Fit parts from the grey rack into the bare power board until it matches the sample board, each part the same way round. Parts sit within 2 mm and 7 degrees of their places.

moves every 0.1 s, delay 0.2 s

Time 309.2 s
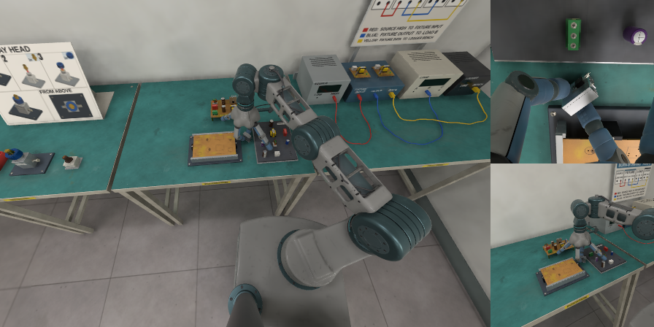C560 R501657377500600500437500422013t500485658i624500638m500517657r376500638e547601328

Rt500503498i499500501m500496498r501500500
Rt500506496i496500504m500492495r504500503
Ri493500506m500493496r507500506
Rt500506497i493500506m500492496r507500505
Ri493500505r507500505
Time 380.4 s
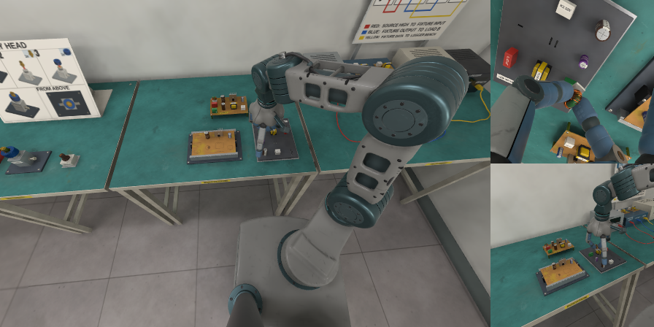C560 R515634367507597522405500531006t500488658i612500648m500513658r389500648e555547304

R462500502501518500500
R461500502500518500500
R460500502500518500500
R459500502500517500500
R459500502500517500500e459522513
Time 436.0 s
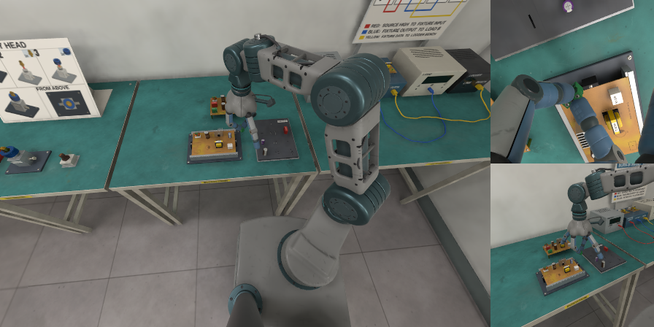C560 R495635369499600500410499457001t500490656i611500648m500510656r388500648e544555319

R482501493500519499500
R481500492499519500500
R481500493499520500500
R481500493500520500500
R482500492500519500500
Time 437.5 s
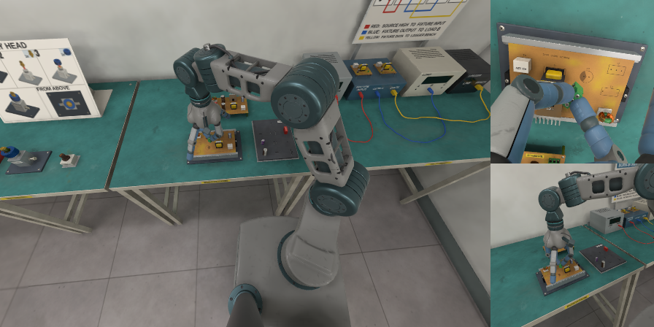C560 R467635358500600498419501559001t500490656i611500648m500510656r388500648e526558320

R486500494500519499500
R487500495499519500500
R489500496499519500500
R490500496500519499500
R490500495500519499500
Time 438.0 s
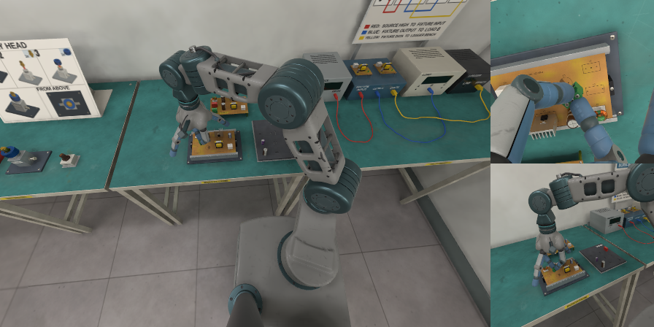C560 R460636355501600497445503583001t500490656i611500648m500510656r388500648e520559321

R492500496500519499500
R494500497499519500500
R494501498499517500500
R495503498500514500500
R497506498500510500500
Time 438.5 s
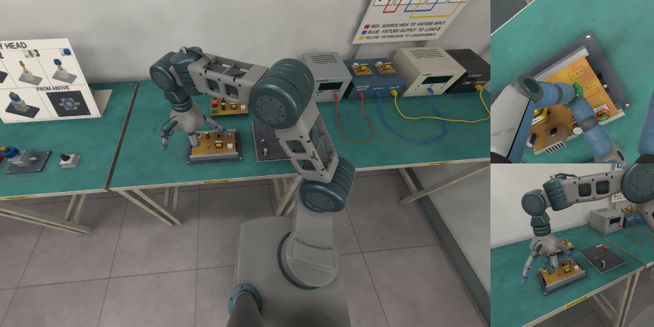C560 R455636353501600496477504597001t500490656i611500648m500510656r388500648e517559321

R499508499500506500500
R500510501500503500500
R500511500e499506502
R500510500
R500509500
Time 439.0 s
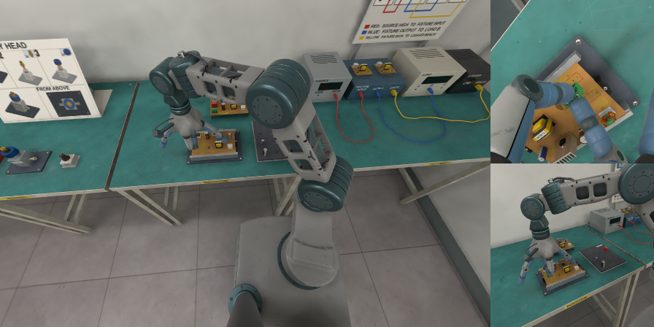C560 R454640352501600496491504599001t500490656i611500648m500510656r388500648e516560322

R500506500
R500504500
hold
R500501500
hold
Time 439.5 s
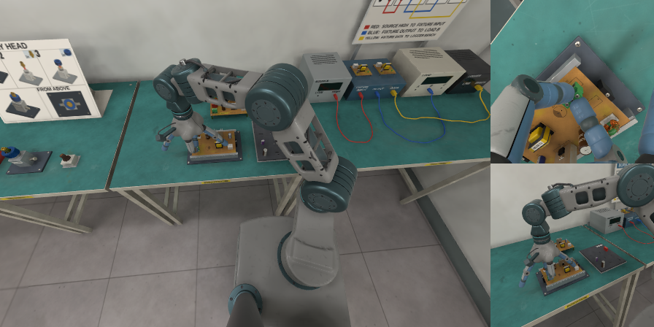C560 R454644352501600496491504599001t500490656i611500648m500510656r388500648e515562322

hold
R500501500499501499500
R500501500498501498500
R500501500
hold
R500500499
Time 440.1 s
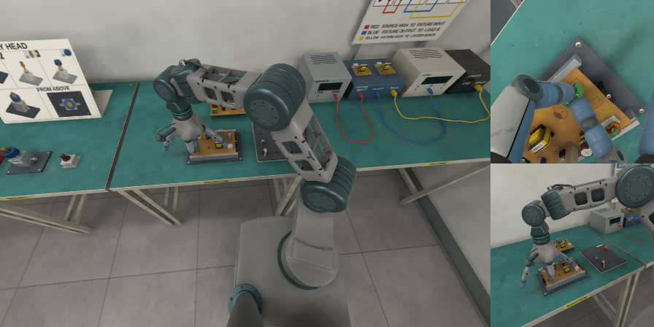C560 R454644352502600494492506599001t500490656i611500648m500510656r388500648e514562323

R500501500
hold
hold
hold
hold
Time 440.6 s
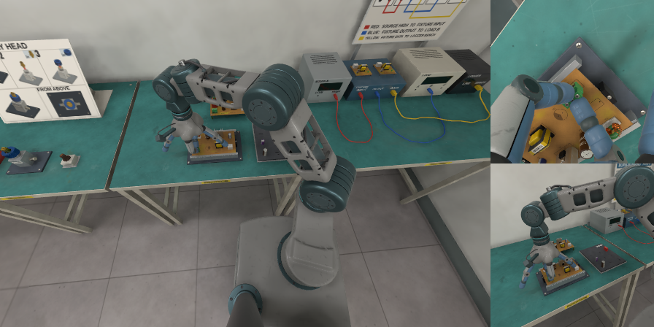C560 R454645352502600494492506599001t500490656i611500648m500510656r388500648e514563323

R500500500
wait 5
R500501500
hold
hold
R500501500
hold
R500501500
R500501500
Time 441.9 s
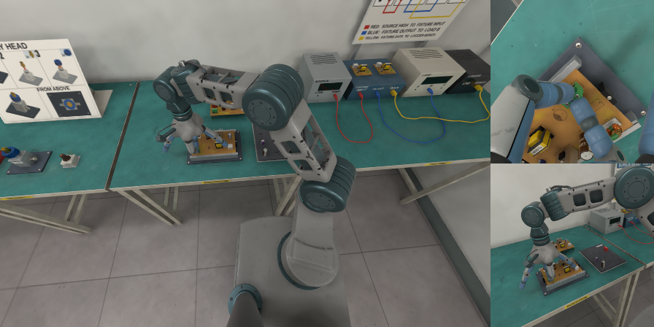C560 R454645352502600494492506599001t500490656i611500648m500510656r388500648e514563323

hold
R500501500
R500502500
hold
R501501500
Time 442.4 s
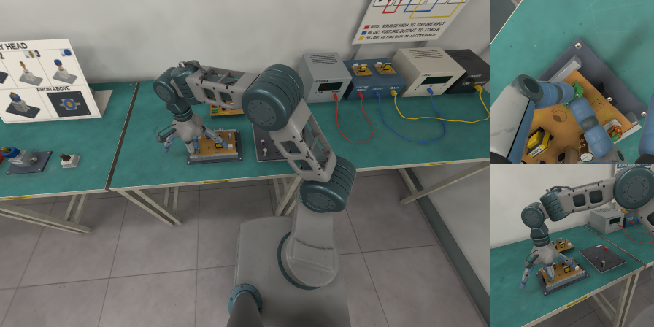C560 R454646352502600494492506599001t500490656i611500648m500510656r388500648e514563323

hold
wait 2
Ri501500499r499500499
Rt500497501i506500496m500503501r494500496
Rt500494501i510500493m500507501r489500492
Rt500493501i511500491m500507502r489500491
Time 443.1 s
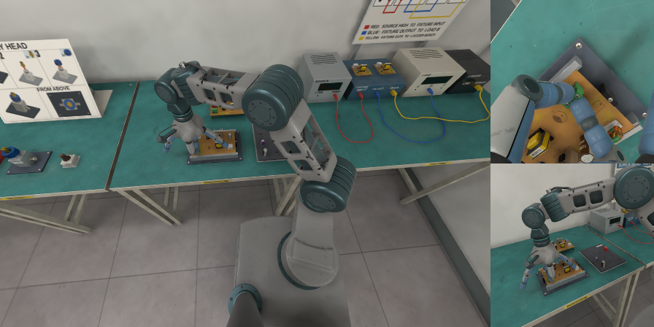C560 R454646352502600494492506599002t500489656i613500647m500510656r387500647e514563323

Rm500505501
hold
hold
hold
R500498500
R500495500
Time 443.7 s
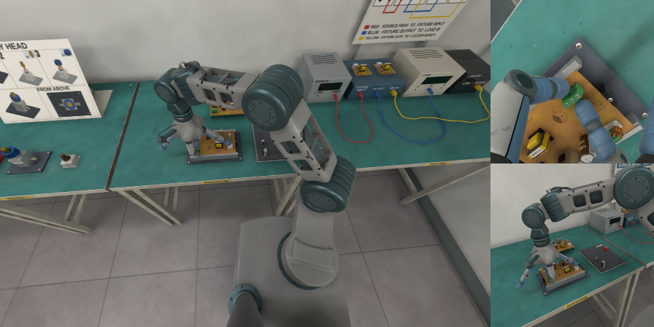C560 R454646352502600494492506599016t500482657i624500639m500517657r376500638e514563323

R500492500
R500490500
R500489500
R500490500
R500493500
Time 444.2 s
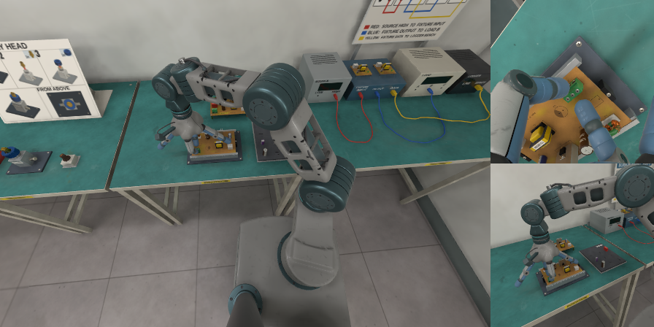C560 R454642352502600494491506599016t500482657i624500639m500517657r376500638e515562323

R500496500
hold
hold
hold
R502499501t500491500m500509500
R505497501
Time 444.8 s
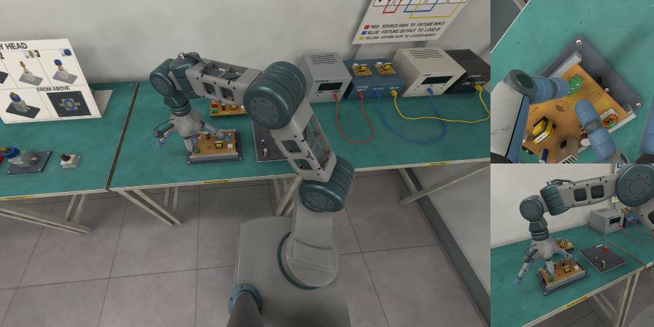C560 R454640352502600494492506599016t500482657i624500639m500517657r376500638e515561323

R510496503
R514495504
R519495505501500500500
R523495506
R526497508
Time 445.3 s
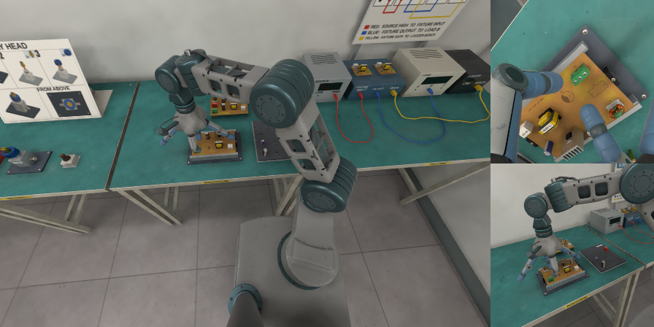C560 R460638354502600495492506599033t500473657i624500639m500526657r376500638e520559322

R529499510
R532500511501500500500
R535499511
R537499512
R538500512500500500500
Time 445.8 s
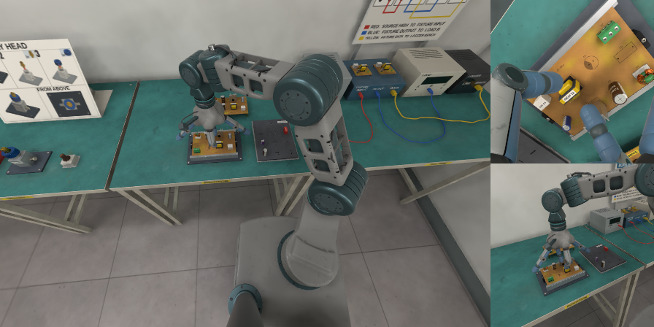C560 R476637359502600496491504600034t500473657i624500639m500526657r376500638e531556320

R540501513
R541500513501500500500
R542500513
R542500513501500500500
R542500514e524500496
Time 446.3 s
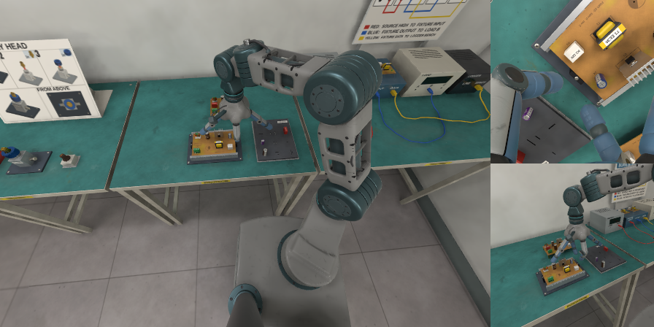C560 R497637366501600497491503600034t500473657i624500639m500526657r376500638e544553318

R542500514
R540500513501501500500
R538501513
R537500512
R536500512
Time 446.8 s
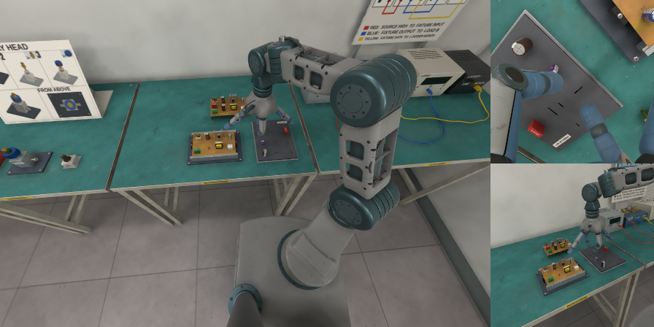C560 R518638373501600498492502600034t500473657i624500639m500526657r376500638e556553316

R534501511501500500500
R531503510
R528504508501500500500
R524506507
R520508506
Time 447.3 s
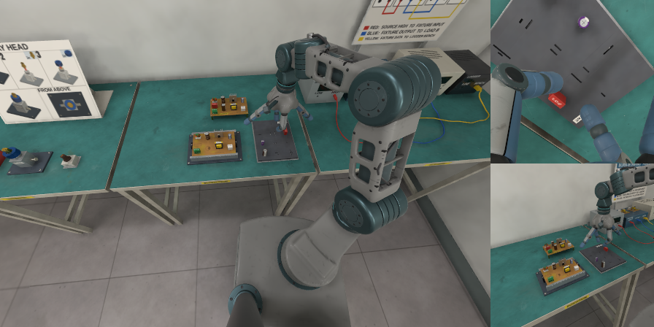C560 R536639378500600499491501600034t500473657i624500639m500526657r376500638e563553316

R516509505501500500500
R511509504
R507508502
R503507501
R500507500
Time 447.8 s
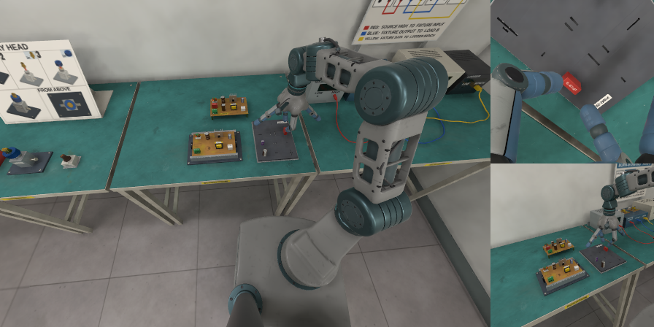C560 R543644381500600500491500600034t500473657i624500639m500526657r376500638e565554317

R499505500
R499504500
hold
hold
hold
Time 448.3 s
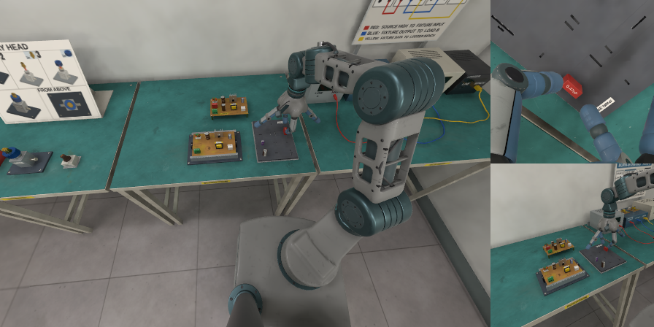C560 R543646381500600500491500600034t500473657i624500639m500526657r376500638e565555318

R501501500
R501503500
R501505500
R500506500
R500507500
R500507500
R500507500
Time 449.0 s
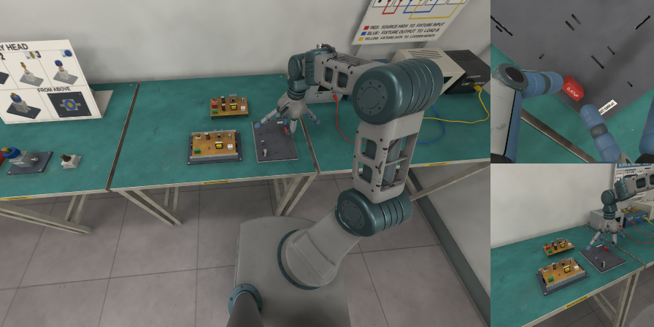C560 R543649381500600500491500600034t500473657i624500639m500526657r376500638e565555318

R500507500
R500506500
R501504500
hold
hold
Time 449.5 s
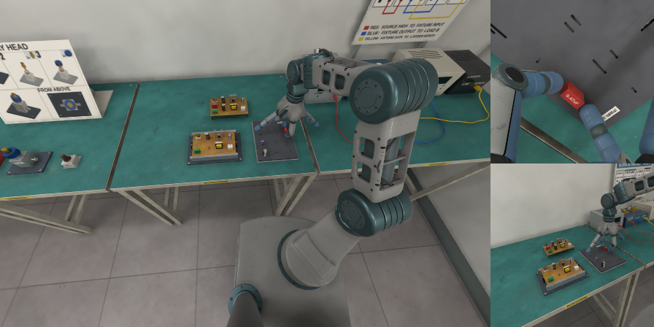C560 R544652381500600500491500600034t500473657i624500639m500526657r376500638e565556319

R500500500
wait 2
Rt500505500m500495500
R499500500
Rt500505500m500495500
Rt500505500m500495500
Rt500503500m500498500
